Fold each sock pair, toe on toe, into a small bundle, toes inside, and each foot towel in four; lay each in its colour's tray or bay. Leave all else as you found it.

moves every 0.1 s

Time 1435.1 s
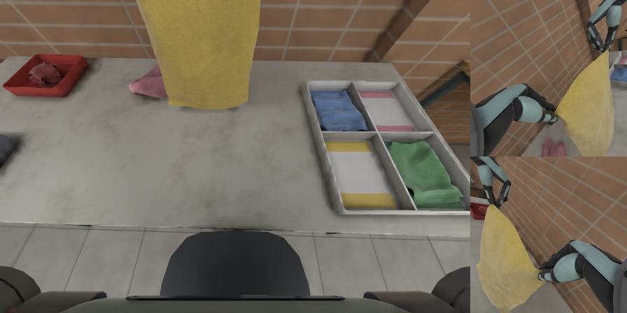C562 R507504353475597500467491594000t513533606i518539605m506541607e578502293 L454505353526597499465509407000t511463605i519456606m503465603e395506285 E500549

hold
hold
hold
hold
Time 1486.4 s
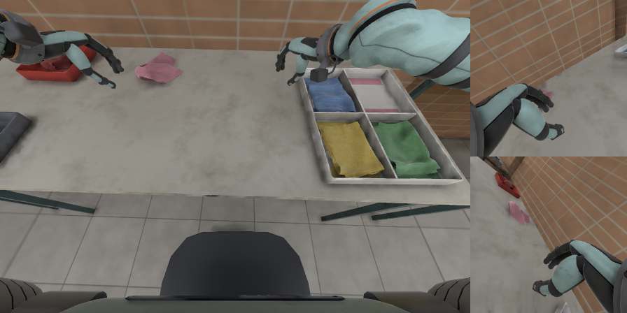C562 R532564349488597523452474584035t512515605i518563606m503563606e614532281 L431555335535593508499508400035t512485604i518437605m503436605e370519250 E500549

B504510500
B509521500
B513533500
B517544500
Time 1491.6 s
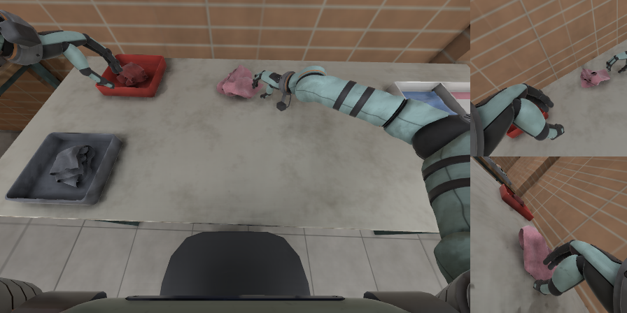C562 R520600376471589534441455568031t513517605i518561606m503561606e597558292 L430554335534594508499508400035t512485604i518437605m503436605e368519249 E500549

R496508507
R499501501501500500500
hold
R501498498
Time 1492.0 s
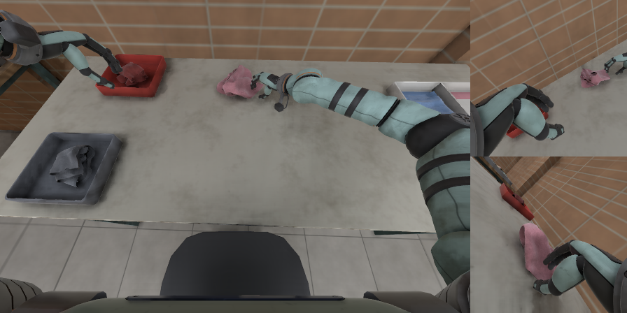C562 R520601377470589534441455567031t513517605i518561606m503561606e595559293 L430554334535594508499508400035t512485604i518437605m503436605e368519249 E500549

hold
L501499499
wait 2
R499498498
R499499497
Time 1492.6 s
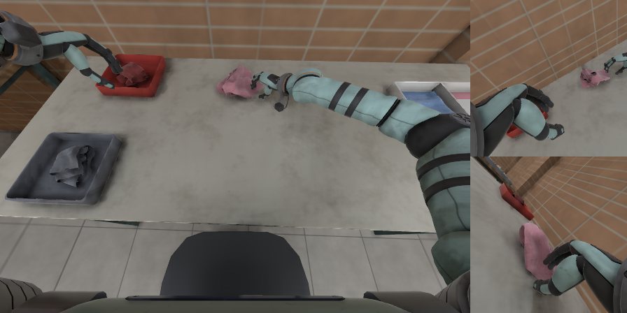C562 R520601377470589535441455567031t513517605i518561606m503561606e595559293 L430554334535594507499508400035t512485604i518437605m503436605e368519249 E500549

hold
hold
hold
R501495504499500496500
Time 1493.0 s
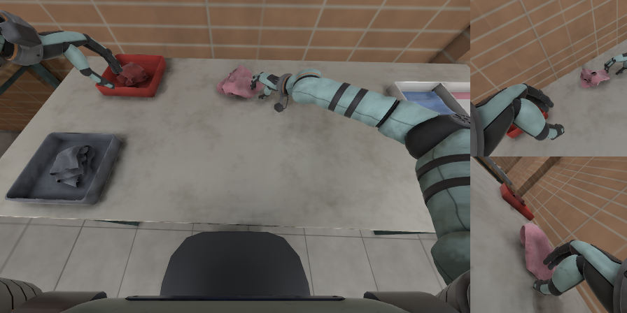C562 R520601377471590534441455567031t513517605i518561606m503561606e595559293 L430554334535594507499508400035t512485604i518437605m503436605e368519249 E500549

R501492509498500491500
R500491510497501490500
R500491510497501490500
R501491510497501489500
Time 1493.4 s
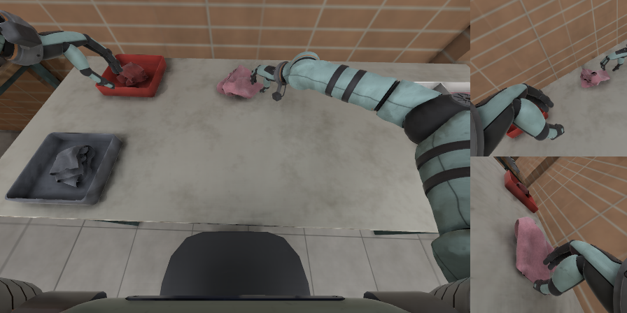C562 R520598383486594530435468569031t513517605i518561606m503561606e590552297 L430554334535594507499508400035t512485604i518437605m503436605e368519249 E500549

R502492511497501489500
R503496513498501489500
R502501515497500490500
R502503516497500489500
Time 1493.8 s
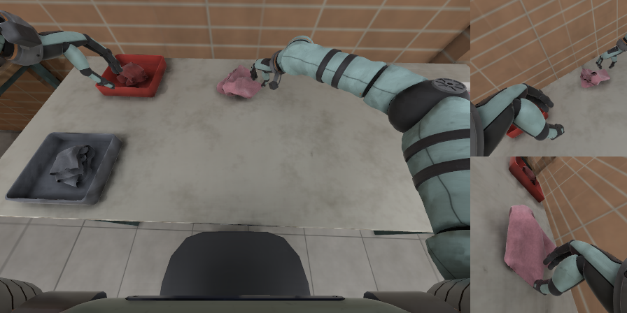C562 R522598389501597525432482571031t513517605i518561606m503561606e580548302 L430554334534594508499508400035t512485604i518437605m503436605e368519249 E500549

R501503516497500489500
R500503516497500489500
R500505515497501490500
R501505508499501494500
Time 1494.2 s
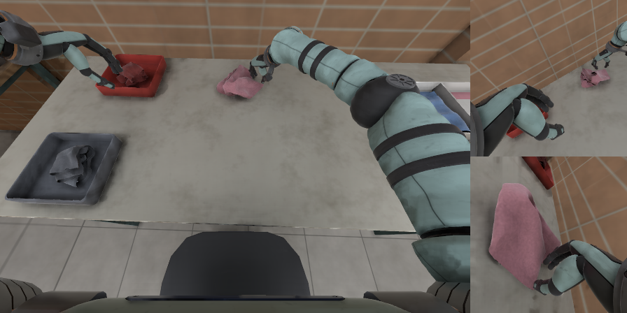C562 R522601396516597520430497571031t513517605i518561606m503561606e564548305 L430554334535594507499508400035t512485604i518437605m503436605e368519249 E500549

R501506501
R502506498
R502506497
hold
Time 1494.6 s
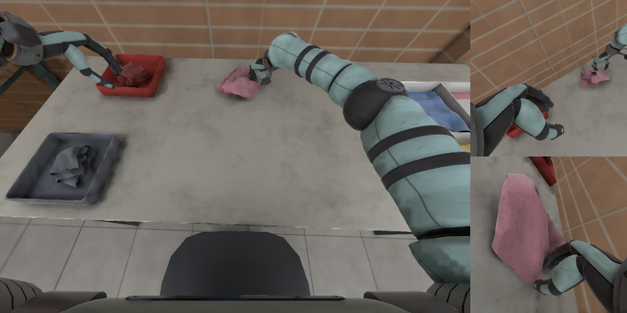C562 R522604396517596520430497572031t513517605i518561606m503561606e561550305 L430554334535594508499508400035t512485604i518437605m503436605e368519249 E500549

R501499498
R501498498500500500500
hold
hold
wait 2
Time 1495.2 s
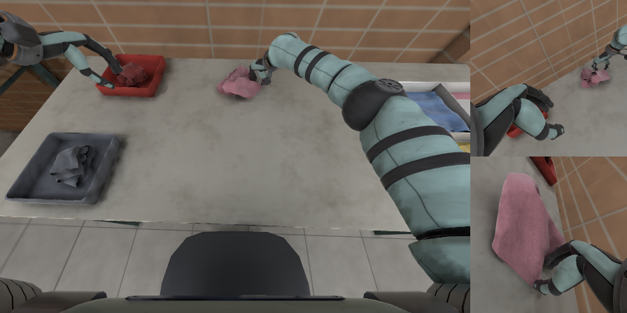C562 R522605397517596520430497572031t513517605i518561606m503561606e561551305 L430554334535594507499508400035t512485604i518437605m503436605e368519249 E500549

hold
R502497497
hold
hold
hold
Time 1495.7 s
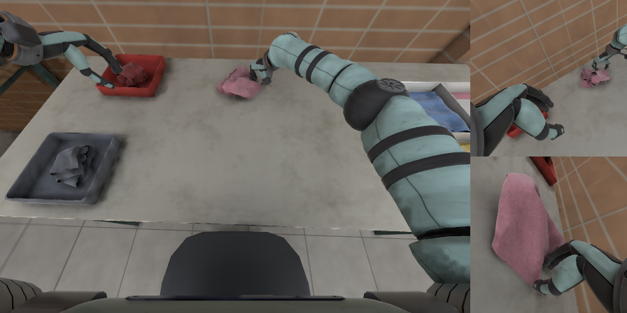C562 R523604396517596520430497572031t513517605i518561606m503561606e562550305 L430554334535594507499508400035t512485604i518437605m503436605e368519249 E500549

R502500497497504501500t500497500i500503500m500503500
R503501497494508503500t500498500m500502500
R503501496494510503500t500494500i500506500m500506500
R502501495494510503500
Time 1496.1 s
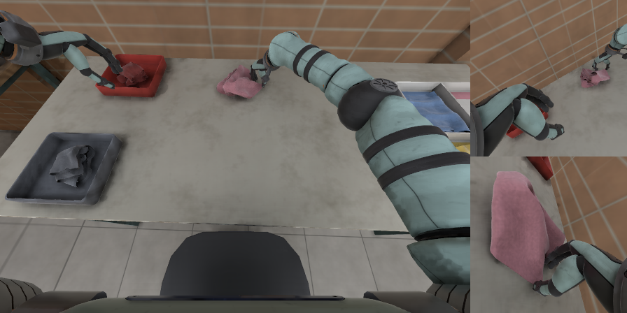C562 R523605396515598512438500578037t513515605i518564606m503564606e559550306 L430554334535594507499508400035t512485604i518437605m503436605e368519249 E500549

R502500494496508503500
R501499491497506502500
R501498490498505502500
R500499490498504502500
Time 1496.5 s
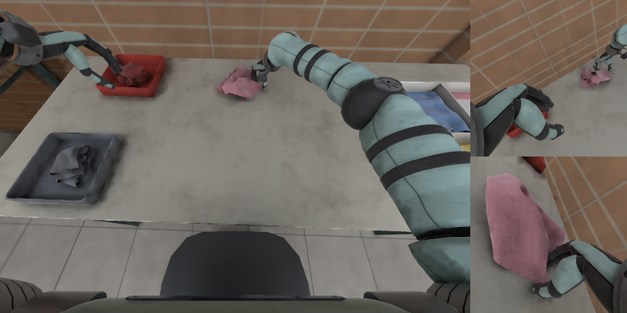C562 R523606393512599505447502584044t512511605i518568606m503568606e561550306 L430554334535594508499508400035t512485604i518437605m503436605e368519249 E500549

R500499491497504502500e504496499
R500499491497505503500
R502499492498506503500
R503498494498508503500
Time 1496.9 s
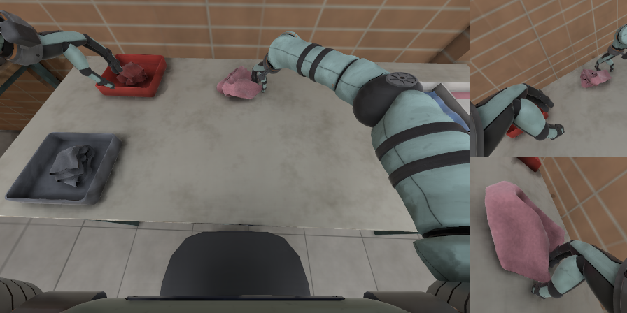C562 R523606391509600502452503588044t512511605i518568606m503568606e565547305 L430554334535594507499508400035t512485604i518437605m503436605e368519249 E500549

R503497495497509503500i500499499
R503496496497509503500
R503496495498509503500
R502497494498508503500
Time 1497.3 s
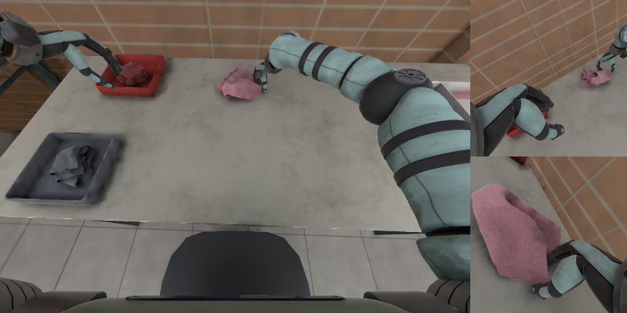C562 R524605389504600497464504593044t513511605i518567605m503568606e567546305 L430554334535594507499508400035t512485604i518437605m503436605e368518249 E500549

R502497496499505502500i500500501
hold
hold
hold
hold
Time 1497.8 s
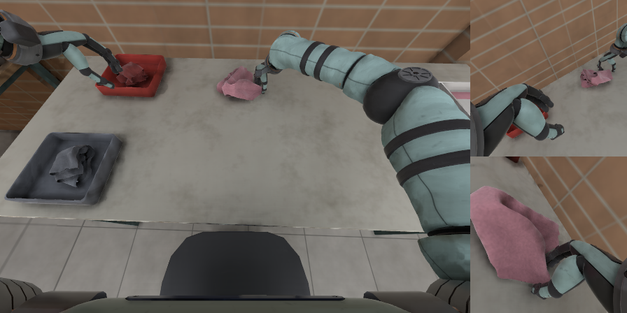C562 R524605388502600495470505595044t513511605i518568606m503568606e568545305 L430554334535594507499508400035t512485604i518437605m503436605e368519249 E500549

R502499500500501500500t500503500i500497500m500496500
R502499501501501500500i500498500m500498500
R502498502501501501500t501508499i500495499m500497499
R502498503502501501500t500504500i500495500m500495500
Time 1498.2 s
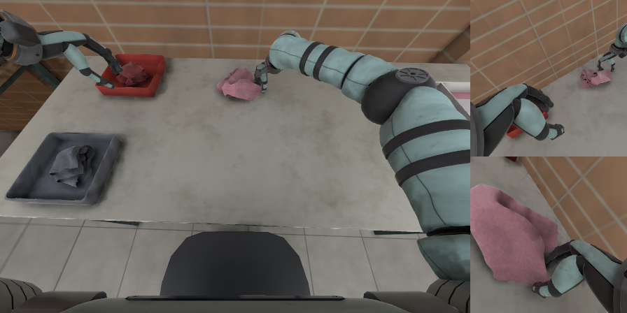C562 R524605389502600496471504596040t513513605i518565606m503565606e567546305 L430554334535594507499508400035t512485604i518437605m503436605e368518249 E500549

R502500501503501501500t500504500i500495500m500494500
R503502498504500501500t500503500i500496500
R502502497t500506499i500496499m500498499
R501502498t500501500i500499500m500499500
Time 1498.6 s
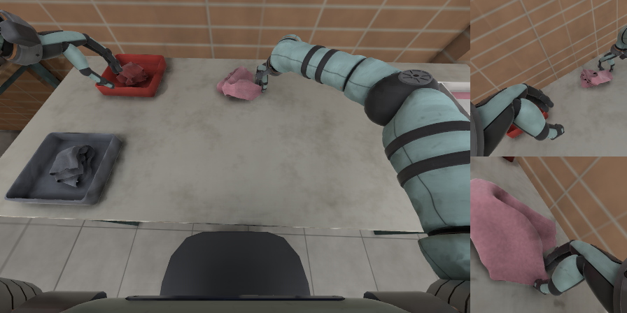C562 R525606390500600500472500596028t513518604i518560605m503559606e569546305 L430554334535594507499508400035t512485604i518437605m503436605e368518249 E500549

R500502498501500500500t500501500i500498500m500498500
R500502498t500505499i500496499m500497499
R501503498t501510498i500492498m500495499
Rt501508499i500494499
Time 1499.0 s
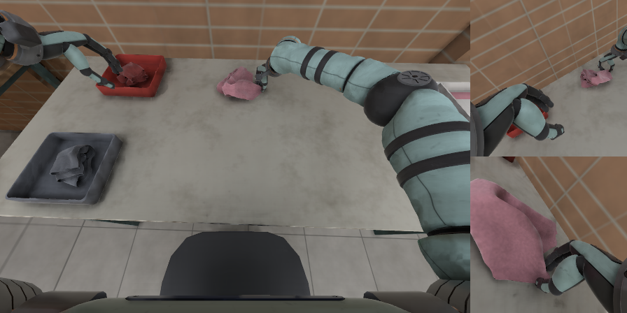C562 R525606390500600501472499596019t513523603i518555604m503556605e569547305 L430554335535594508499508400035t512485604i518437605m503436605e368519250 E500549

Rt501504500i500498500m500498500
Rt500499501
Rt500497501m500499500
Ri500501500m500500501
Rt500496502i500503501
Rt500498501i500501501
R501502499t500504500i500497500m500499500
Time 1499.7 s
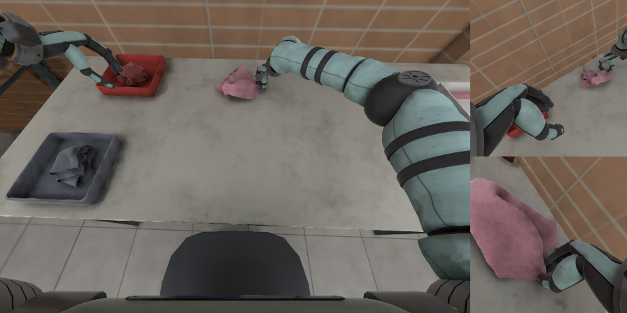C562 R525606390500600501472499596014t513527603i518554605m503554605e569547305 L430554335535594508499508400035t512485604i518437605m503436605e368519250 E500549

Rt501508498i500493498m500497499
hold
Rt501509497i500493498m500496498
Rm500497499
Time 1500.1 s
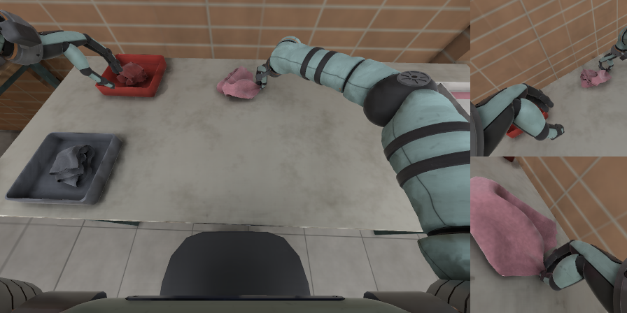C562 R525607390500600501472499596002t514535601i518548603m503550603e569547305 L430554335535594507499508400035t512485604i518437605m503436605e368519250 E500549

Rt500506498m500497499
Ri499496499
Rt501507498i499495499m500498500
Rm500497500
Rt501507498i500494498
Rt501508497m500497499
Ri500493498m501497499
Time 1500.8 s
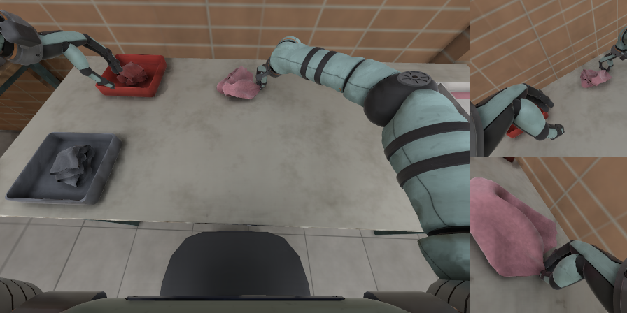C562 R525607390500600502472499596000t514535602i518547604m504548604e569547305 L430554335535594508499508400035t512485604i518437605m503436605e368519250 E500549

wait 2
Rt501509497m500497499
Rt501512496i499491497m500495499
R500499498t502516493i499489495m500494498
R500497498t502517492i499488494m500493497
R500495498t502517492i500487494
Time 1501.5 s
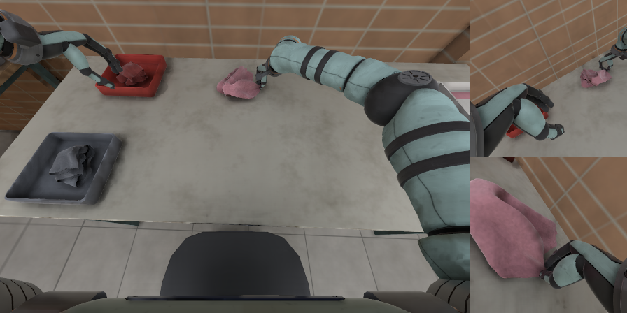C562 R525606390500600501472499596000t513536602i516547604m504546604e569546305 L430554334535594507499508400035t512485604i518437605m503436605e368519249 E500549

R500492497t502517492
R499489496501501501500
R499487496502501501500
R499485496502501501500
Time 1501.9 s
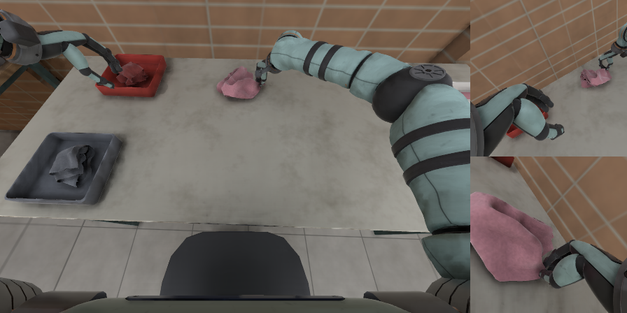C562 R524602389500600503473497596000t514536602i519547604m504546604e571544305 L430554334535594508499508400035t512485604i518437605m503436605e368518249 E500549

R498484497502501501500t501517492
R498484497502501501500m500494497
R497484497502501501500e500490500
R498484497503501500500
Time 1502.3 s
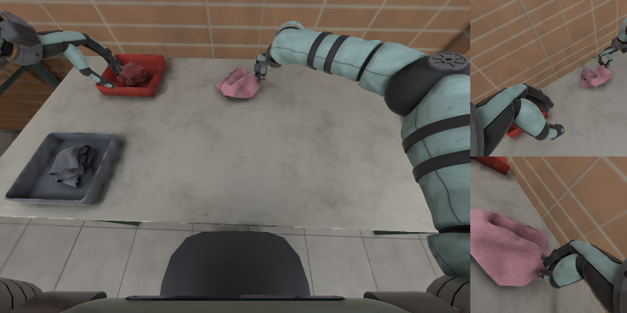C562 R522595389498600507474493596000t514536602i519547604m503546604e573539304 L430554334535594507499508400035t512485604i518437605m503436605e368518249 E500549

R499485497503501500500
R499490497501501501500m501494497
hold
hold
hold
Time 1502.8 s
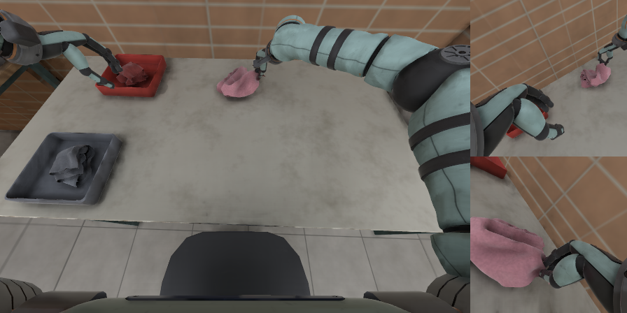C562 R522592388498600508476491597000t514536602i519547604m504546604e574537304 L430554334535594508499508400035t512485604i518437605m503436605e368519249 E500549

hold
hold
R501499499
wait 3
R497485496501498497500
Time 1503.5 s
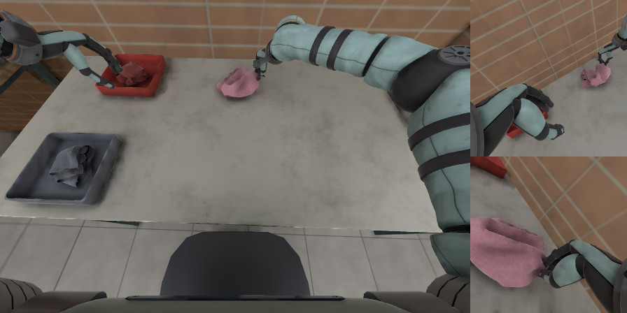C562 R522592389498600508476491597000t514536602i519547604m504546604e574537304 L430554334535594507499508400035t512485604i518437605m503436605e368519249 E500549

R493472495502497494500
R491469495503497494500
R490470497502497494500
R491470497502497494500
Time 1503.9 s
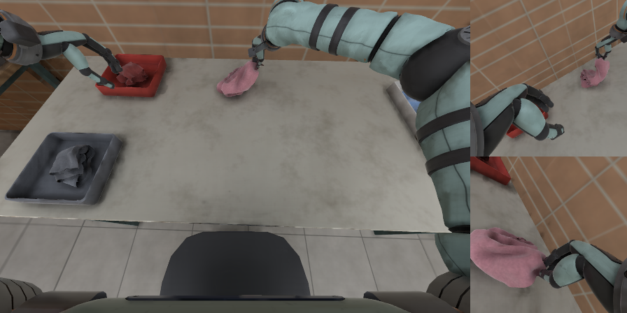C562 R519582388506599512471490595000t514536602i519547604m504546604e571530304 L430554334535594508499508400035t512485604i518437605m503436605e368519249 E500549

R491470497502496494500
R492469497502496493500
R493469497502497493500
R493471495503496493500e490484497
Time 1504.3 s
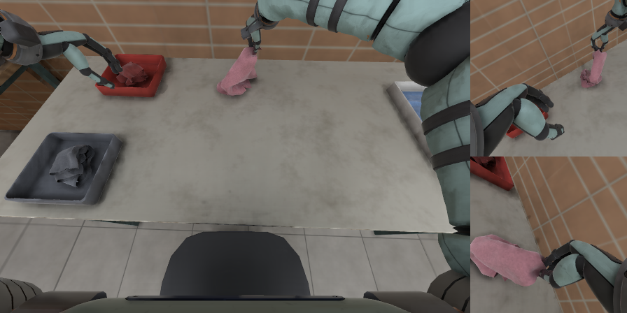C562 R515569387515598515465491593000t514536602i519547604m504546604e567523304 L430554334535594507499508400035t512485604i518437605m503436605e368518249 E500549

R492472492505494492500
R492473491505493491500
R493473492504493491500t501517492
R493473492504493492500
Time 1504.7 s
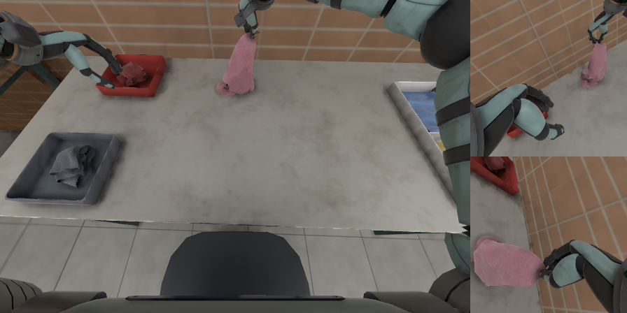C562 R511557385526594523455491589000t514536602i519547604m504546604e565516303 L430554334535594507499508400035t512485604i518437605m503436605e368519249 E500549

R493473491505494492500
R493474490505494492500i498486494
R493474490504493491500
R493474491504493491500
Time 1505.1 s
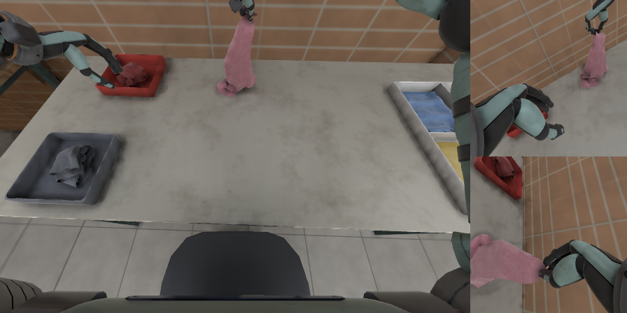C562 R508544381536587533444492582000t514537602i520546604m504543603e563510301 L430554334535594507499508400035t512485604i518437605m503436605e368519249 E500549

R492474491504493492500t501517492m500496499 L501498499
R492474491505494492500
R493474491505494492500e492486494
R494476489505493492500i496486494m500498499e497487493
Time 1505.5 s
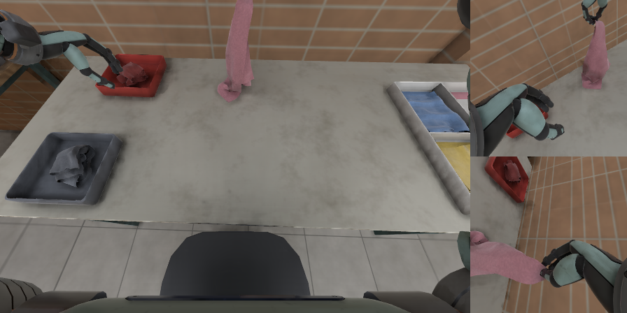C562 R504533378543579543435494576000t514538602i521546604m504541603e560504298 L430554334535594507499508400035t512485604i518437605m503436605e368519249 E500549

R495477486506492493500t502516492
R497478486506492494500
R497478486506492495500
R497479486505492495500i499485493
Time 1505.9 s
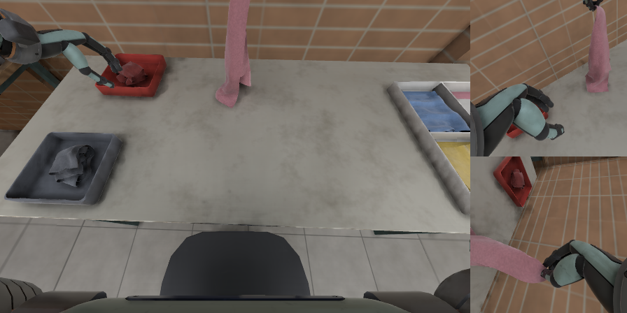C562 R502524374545571554426495568000t512538602i518547605m504541603e563499295 L430554334535594508499508400035t512485604i518437605m503436605e368518249 E500549

R496479486505491494500m500497499
R496478487506492494500
R497478488506492494500i495487494
R497479488506492494500i494488495
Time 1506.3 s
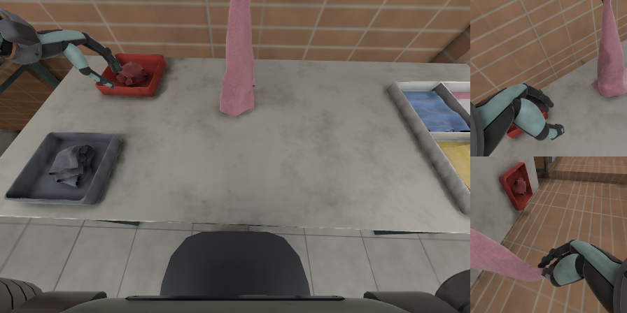C562 R499513368543561567417497556000t513540601i523544604m504541603e565496293 L430554334535594507499508400035t512485604i518437605m503436605e368518249 E500549

R497480487506492495500t503515493
R496479487506492495500i495487494
R496479486506492495500
R497482487505492496500i497485493m500496498
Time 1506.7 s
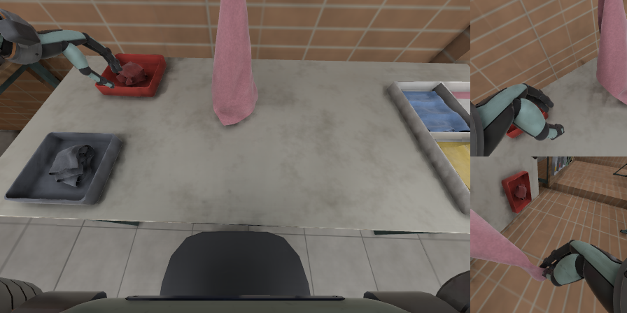C562 R497505364539552576411499546000t511540601i519545605m503541603e567493291 L430554334535594507499508400035t512485604i518437605m503436605e368519249 E500549

R498486488505493497500t505515492
R498487489505494498500
R499486489504494499500
R499486489504494499500
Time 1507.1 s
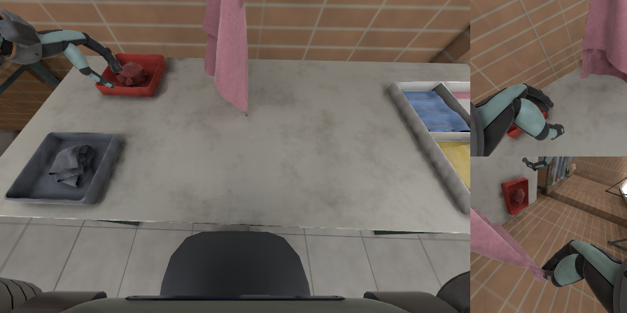C562 R495499359532544584407500536000t507540601i514546605m502543604e571492289 L430554334535594507499508400035t512485604i518437605m503436605e368519250 E500549

R499485488505494499500
R499485488505494498500
R499486489505494498500e505496496
R499490491504495499500m502494497
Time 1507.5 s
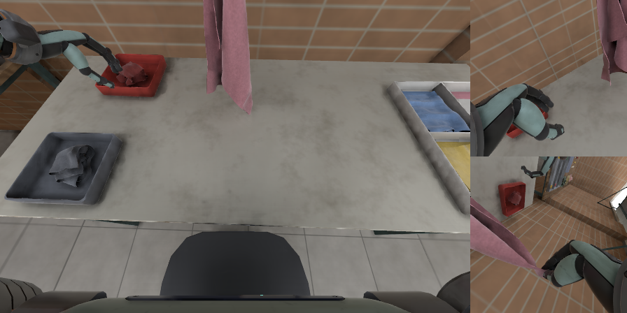C562 R494493355525537589404500527000t508540601i514546605m502543604e573490287 L430554334535594507499508400035t512485604i518437605m503436605e368518250 E500549

R500495494502497500500
R501498495502497500500
R501497496502497499500
R501496495502497499500
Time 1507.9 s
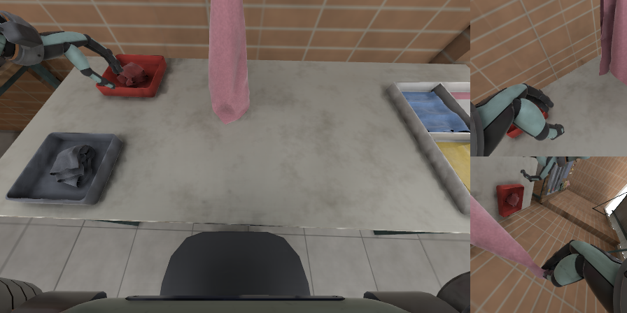C562 R493492353520533592402500522000t508540601i515546605m503544605e575491287 L430555335535594507499508400035t512485604i518437605m503436605e368519250 E500549

R500495494502497500500
hold
R501498498
hold
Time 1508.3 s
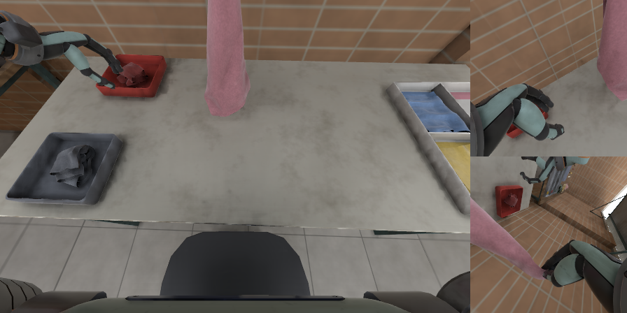C562 R492491351518531593402500519000t508540601i515546605m503544605e576491287 L430554335535594508499508400035t512485604i518437605m503436605e368519250 E500549

hold
hold
hold
hold
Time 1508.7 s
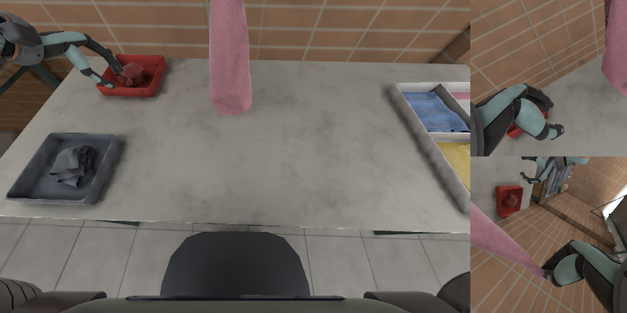C562 R492491351518531593402500519000t508540601i515546605m503544605e576491287 L430554335535594507499508400035t512485604i518437605m503436605e368519250 E500549

hold
hold
hold
hold
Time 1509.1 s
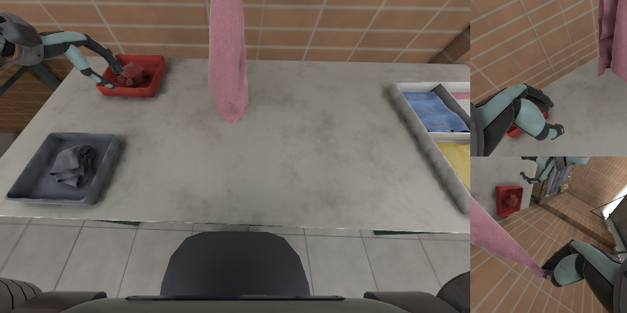C562 R492491351518531593402500519000t508540601i515546605m503544605e576491287 L430554335535594507499508400035t512485604i518437605m503436605e368519250 E500549

hold
hold
hold
hold
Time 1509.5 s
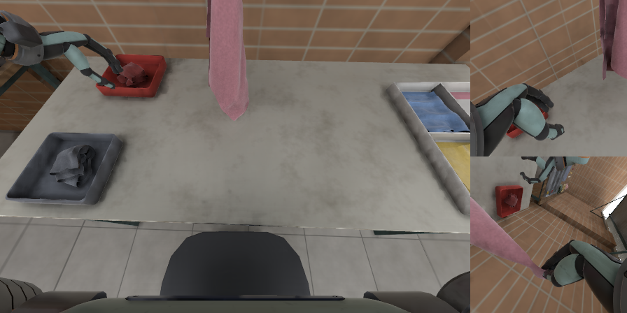C562 R492491351518531593402500519000t508540601i515546605m503544605e576491287 L430554335535594507499508400035t512485604i518437605m503436605e368519250 E500549

hold
hold
hold
hold
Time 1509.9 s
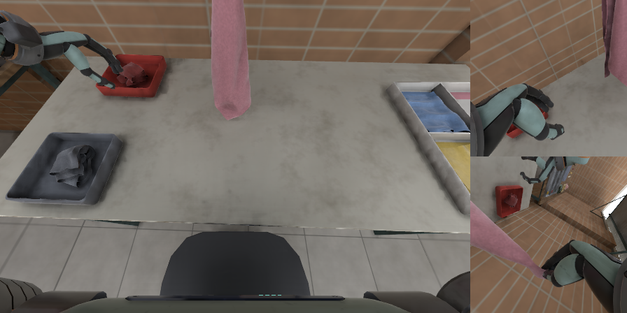C562 R492491351518531593402500519000t508540601i515546605m503544605e576491287 L430554335535594507499508400035t512485604i518437605m503436605e368519250 E500549

hold
hold
hold
hold
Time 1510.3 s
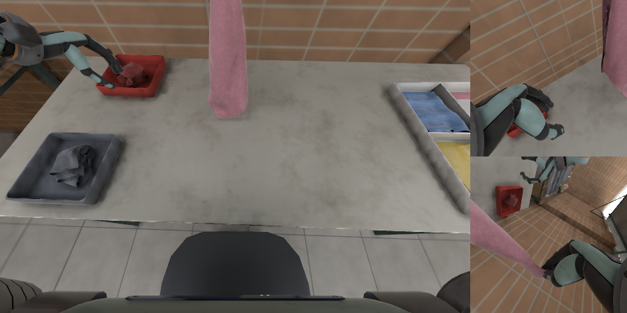C562 R492491351518531593402500519000t508540601i515546605m503544605e576491287 L430554335535594507499508400035t512485604i518437605m503436605e368519250 E500549

hold
hold
hold
hold
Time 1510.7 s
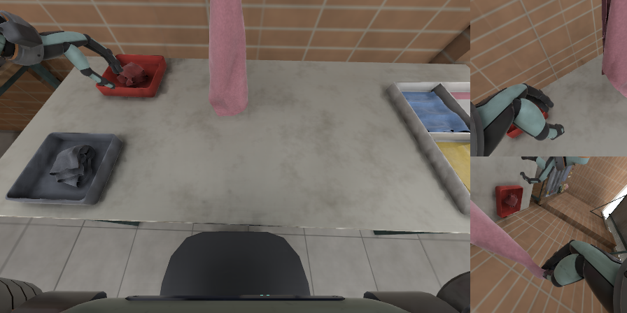C562 R492491351518531593402500519000t508540601i515546605m503544605e576491287 L430554335535594507499508400035t512485604i518437605m503436605e368519250 E500549

hold
hold
hold
hold
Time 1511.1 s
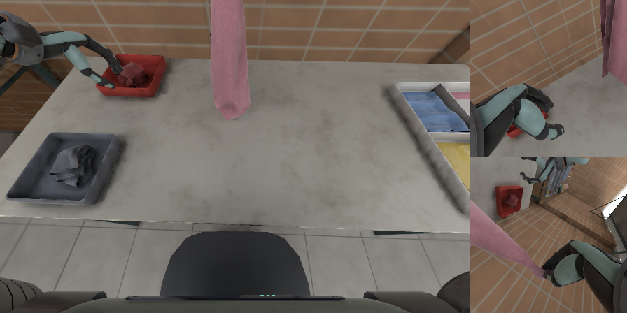C562 R492491351518531593402500519000t508540601i515546605m503544605e576491287 L430554335535594507499508400035t512485604i518437605m503436605e368519250 E500549

hold
hold
hold
hold
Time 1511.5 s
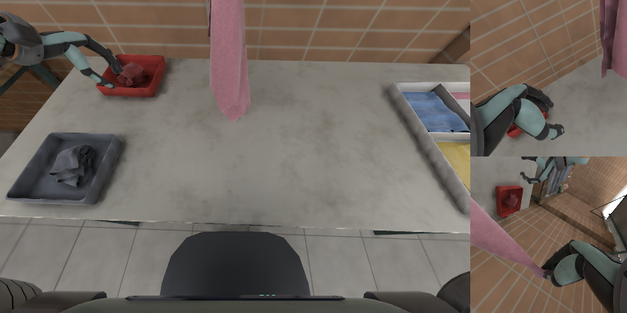C562 R492491351518531593402500519000t508540601i515546605m503544605e576491287 L430554335535594507499508400035t512485604i518437605m503436605e368519250 E500549

hold
hold
hold
hold
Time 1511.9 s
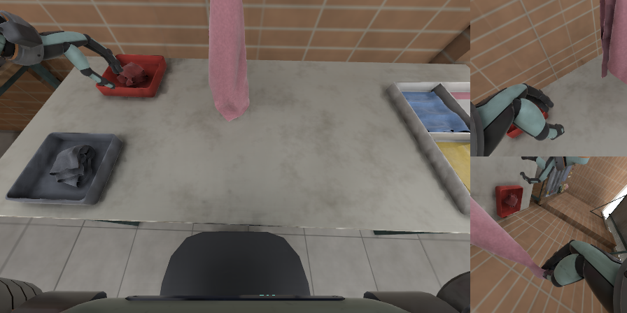C562 R492491351518531593402500519000t508540601i515546605m503544605e576491287 L430554335535594507499508400035t512485604i518437605m503436605e368519250 E500549

hold
hold
hold
hold
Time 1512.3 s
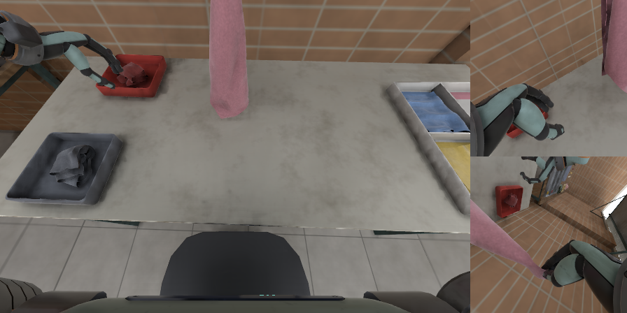C562 R492491351518531593402500519000t508540601i515546605m503544605e576491287 L430554335535594507499508400035t512485604i518437605m503436605e368519250 E500549

hold
hold
hold
hold
